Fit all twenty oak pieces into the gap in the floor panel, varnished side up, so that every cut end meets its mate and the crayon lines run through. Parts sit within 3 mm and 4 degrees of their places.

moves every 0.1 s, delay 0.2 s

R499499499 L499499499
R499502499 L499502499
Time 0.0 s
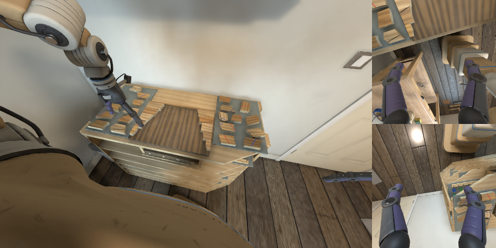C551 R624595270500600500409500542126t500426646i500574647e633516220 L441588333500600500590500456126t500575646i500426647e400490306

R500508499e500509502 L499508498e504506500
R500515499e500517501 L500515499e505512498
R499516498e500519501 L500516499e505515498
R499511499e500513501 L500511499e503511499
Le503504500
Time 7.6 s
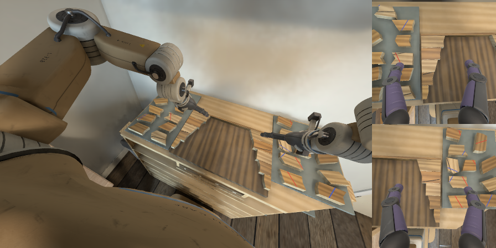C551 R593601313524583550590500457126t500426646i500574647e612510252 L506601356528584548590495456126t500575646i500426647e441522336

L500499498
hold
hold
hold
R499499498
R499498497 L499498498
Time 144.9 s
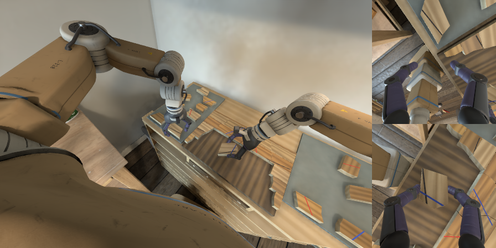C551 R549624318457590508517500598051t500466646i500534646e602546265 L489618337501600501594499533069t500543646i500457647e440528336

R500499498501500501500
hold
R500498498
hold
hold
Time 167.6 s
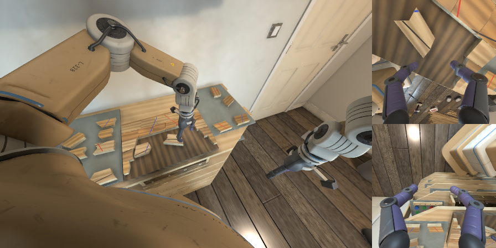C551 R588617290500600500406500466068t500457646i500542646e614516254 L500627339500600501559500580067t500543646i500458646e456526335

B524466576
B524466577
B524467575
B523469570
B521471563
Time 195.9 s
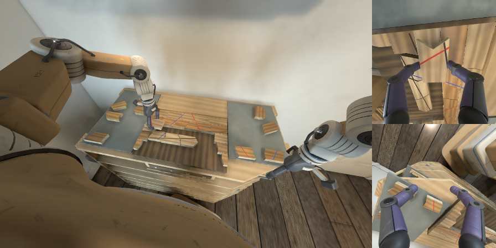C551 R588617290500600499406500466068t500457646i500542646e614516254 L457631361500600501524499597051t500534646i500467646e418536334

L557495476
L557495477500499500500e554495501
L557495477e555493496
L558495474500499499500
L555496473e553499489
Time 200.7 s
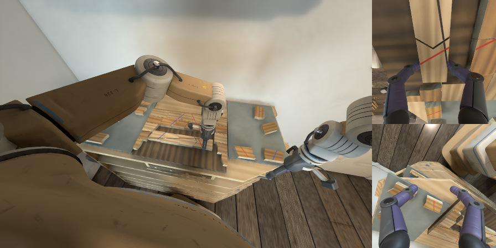C551 R588617290500600500406500466068t500457646i500542646e613516254 L523640334500600501519499598051t500534646i500467646e477544325

R490501504499485499500 L498496499t500501500i500499500
R487502507499478499500 L498492499500501500500t500503500i500497500
R484502508498471498500 L498487500500503500500t500505500i500496500
R481503509498467498500 L497483499500506501500t500508500i500493500
R480503510498466498500e477505518 L496482498500512501500t500506500
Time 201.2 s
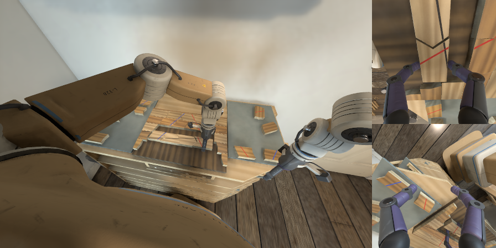C551 R584618292501600498416500446072t500456646i500544646e609516257 L523639334500600501519499598055t500536646i500464646e477543325

R481503510498466498500e478506516 L495484496501518502500t500503500i500496500
R481504509499465497500 L494488496501524503500
R480504509500466497500 L493493496501528503500
R479504509500465497500 L493495495502531503500
R479504510500465497500 L492496495503532503500
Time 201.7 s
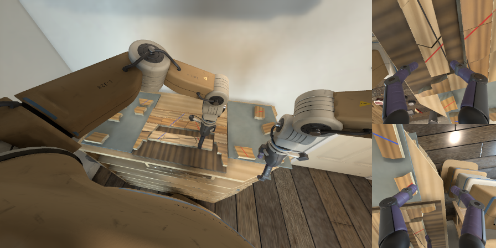C551 R573621299508600497471499404072t500456646i500544646e597517266 L521631333497600502550500587068t500543646i500458646e476536326

R480504509501465497500 L493496495503532503500
R481503509501465497500e481503507 L492495495503531503500
R482503508501466497500e485506506 L492495495503530502500
R482504508502466497500e490510505 L492496496503530501500
R482505509503465498500e494511504 L492496496503531501500
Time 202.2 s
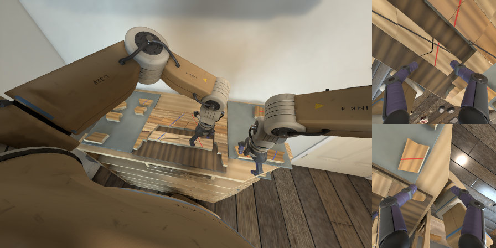C551 R563623304513599503530499405072t500456646i500544646e584518272 L518629332495599510587500549068t500543646i500458646e477530325

R482504509503466498500e496510503 L492496495503531501500
R485503507502470498500 L493496495503531500500
R487503506502474499500e497506502 L493496495503530500500e489495505
R490502504502482499500e501507501 L493496496503526500500e489498506
R494501502501489500500e502507501 L494497497503522499500
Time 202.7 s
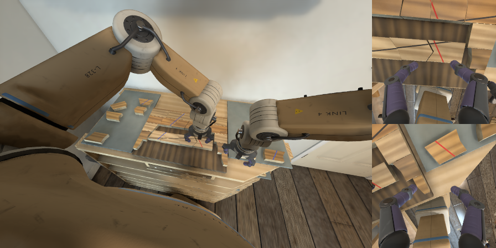C551 R553626309511598516583499444072t500456646i500544646e579522274 L514628330502598517599500486068t500543646i500458646e473524327

R497499501501495500500e503504500 L496497498502515499500
L497497498501510500500
hold
R500499498500500500500
hold
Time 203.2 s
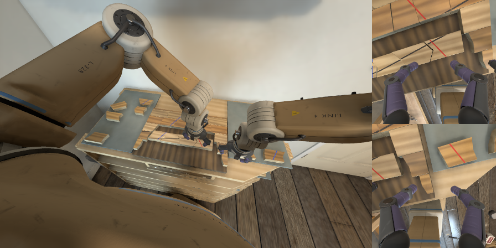C551 R551627311509598519590499457072t500456646i500544646e580524274 L512627330509598519590500456068t500543646i500458646e468522329

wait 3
L501499498
R500498500
hold
R499499499
hold
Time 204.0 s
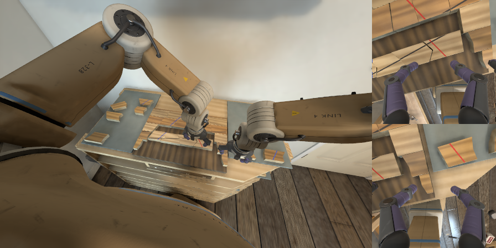C551 R550627311509598518590499457072t500456646i500544646e580524274 L512627330509598519590500457068t500543646i500458646e469522329

hold
B500502505
B499508519
B498517536
B497524550
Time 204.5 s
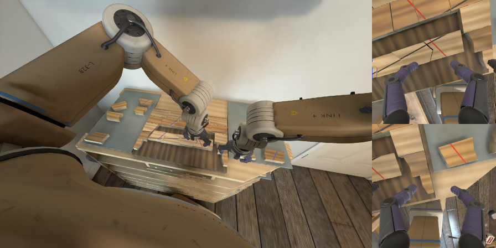C551 R550627311509598519590499457072t500456646i500544646e579524274 L512627330509598519590501457068t500543646i500458646e468522329

B496528557
B496529560
B496525554
B497519541
B499511522
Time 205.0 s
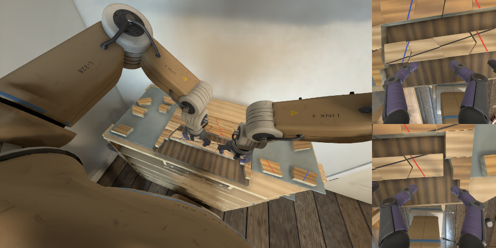C551 R550627311510598518590499457072t500456646i500544646e580524274 L512627329509598519590500457068t500543646i500458646e469522328

hold
hold
hold
hold
R498498499
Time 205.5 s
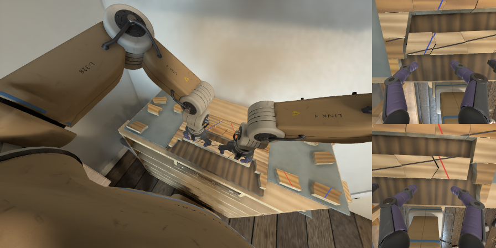C551 R551627311510598518590499457072t500456646i500544646e580524274 L513627329509598519590500457068t500543646i500458646e470522328

hold
hold
hold
R501502497 L500501498500501500500
R501505496e505508500 L501503497
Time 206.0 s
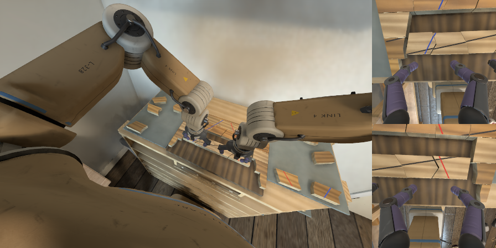C551 R550627311509598518590499457072t500456646i500544646e579524274 L512627330509598519590500457068t500543646i500458646e469522329

R501504497e506510500 L501503498500501499500
R501502499e505509500 L501502499
R501500499 L500500499500500500500
hold
hold
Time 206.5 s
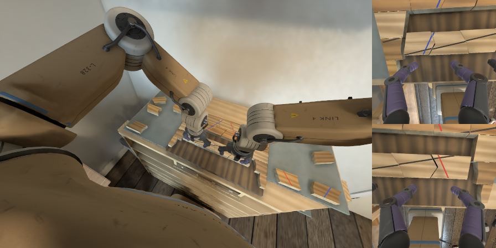C551 R551629310509598518590500457072t500456646i500544646e581528274 L512629329510598519589500455068t500543646i500458646e468523329

hold
R499502499 L500502499t500497500i500504500
R499505499501501500500 L500507499t500491500i500512499e498512503
R500510499 L500512498t500496500i500505500e497518504
R500513500 L499514498500499500500t500489499i500514498e498518503
R499514500e502517501 L500515499t500502500i500496500
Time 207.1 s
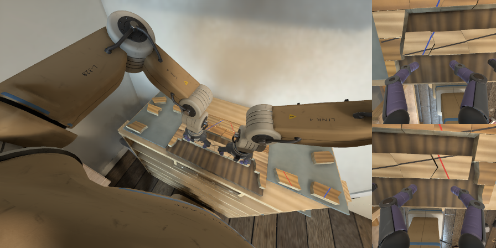C551 R551631310510598519590500457072t500456646i500544646e581529274 L512631329510598519589500455061t500540646i500462646e469526330

R499514500e504520500 L501515500e502509500
R502512502e503516499 L502512501i500492501e502512500
R504508503 L504508505t500503500e501510501
R506504506 L505504508e499510500
R508500509 L507500511e498509501
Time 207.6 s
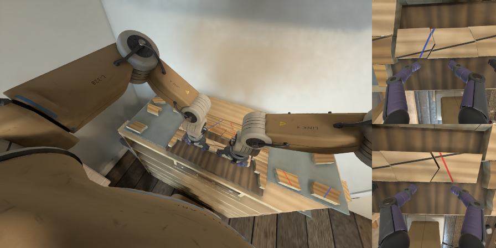C551 R551638311509598519590500456072t500456646i500544646e581537275 L513639330509598519590500456058t500538646i500463646e469533330

R509498511 L508499511e499507500
R509498511 L509498511
R509498511 L509498511
R508499509e503507499 L507499510
R506498507e503507499 L505497507
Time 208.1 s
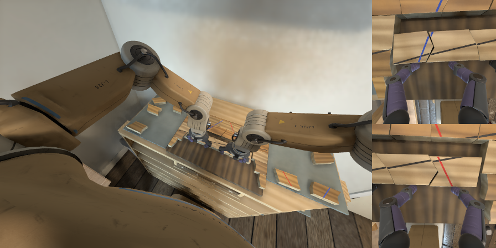C551 R555641317510598519590500456072t500456646i500544646e581539275 L517641336509598518590500456061t500539646i500462646e470538330

R503498504e503506498 L504497505
R502498503e499504500 L503498502
R501500501 L501499501
R501499500
hold
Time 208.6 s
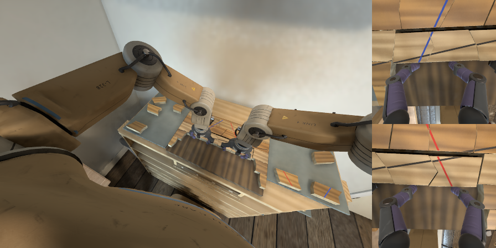C551 R558640321509598519590500456072t500456646i500544646e582540274 L520640340509598519590500456061t500539646i500462646e471538329

Li500499500
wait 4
R501499500 L501499499
R502499501500499501500 L502499500t500500501
R502498501 L502499500
R501498500 L501498500500501500500
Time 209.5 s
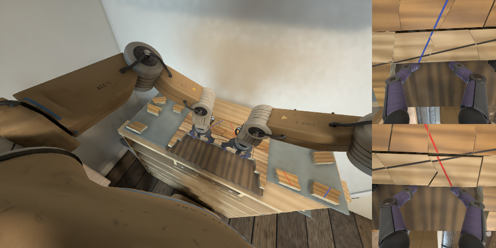C551 R558640322509598519590500456072t500456646i500544646e582541274 L520640340509598519590500456061t500539646i500461646e471538329

L501498499
Lt500500499
hold
hold
R500498498 L499497498t500503500i500497500
R500496497 L498495497
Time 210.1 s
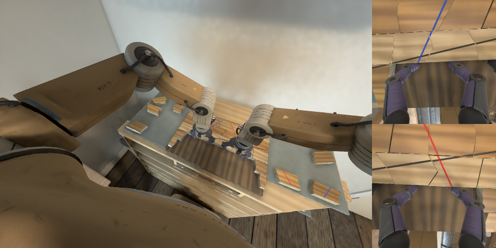C551 R559640322509598519590500457072t500456646i500544646e582540274 L521640341509598519590500455062t500539646i500461646e472538329

R499491495500501500500 L496490495500499500500
R500486492500502500500 L492486495500497500500
R504482487499505500500 L484483499498493501500
R510478483498509501500 L475484503497488501500
R518477477496515502500 L463487507495482501500
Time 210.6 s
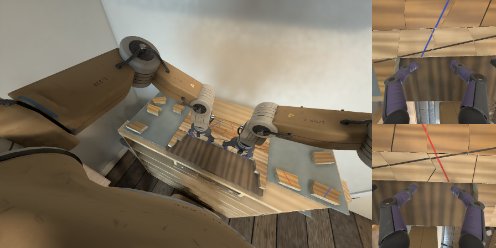C551 R559636320509598519589500455072t500456646i500544646e584538274 L518636339509598519591500458067t500542646i500458646e470535329

R524479472495519503500 L453491510494478502500
R527481469495522504500 L449495512493476502500
R530482466494524505500 L448496514493474501500
R531483466494524505500 L448496515493474501500
R530483467495524505500e531485476 L449495516493474500500
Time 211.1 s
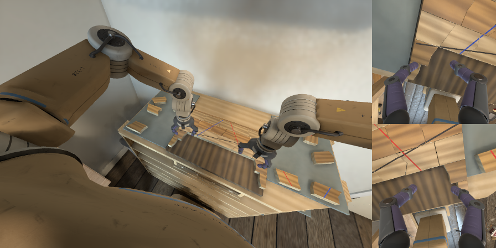C551 R571625306508599510570501429072t500456646i500544646e598531268 L495631345502599510600499496067t500542646i500458646e452531335

R527485469496522505500e528484475 L447495516493473499500
R522487474497517504500e523490477 L447495515493474498500
R515491482498512503500 L448496514494475498500e459500493
R510494488498508502500 L447497515494474497500e462500490
R505497493 L447498515494474496500
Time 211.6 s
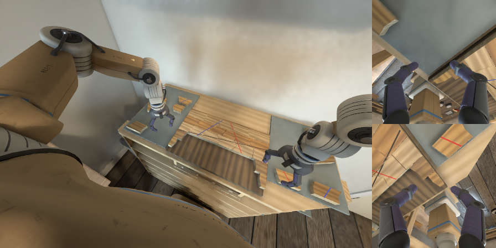C551 R585617291501600502538501408072t500456646i500544646e615524255 L466629353502600497590499544067t500542646i500458646e426531336

L446498514495474496500
L447497512496475496500
L451497511496477496500
L461498508497481496500
L473500505498486497500
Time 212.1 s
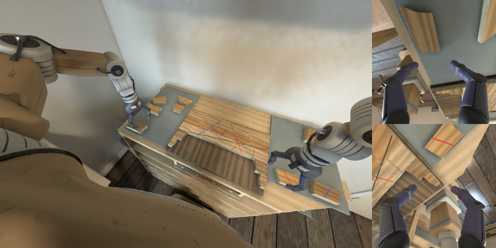C551 R587616289500600500534500406072t500456646i500544646e619524251 L438628360513599491559499581067t500542646i500458646e404532328

L485501502499492499500
L494502500500497500500
L498502499
hold
hold
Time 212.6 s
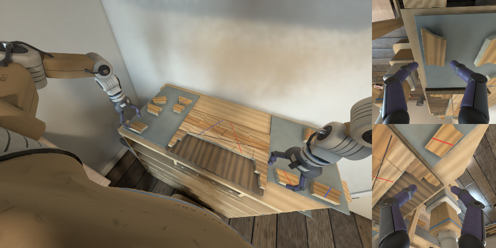C551 R587616289500600500534500406072t500456646i500544646e619524251 L428630363519598491543500590067t500542646i500458646e397535324

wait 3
L501498498
hold
hold
L500503499
L500508499
L499514500
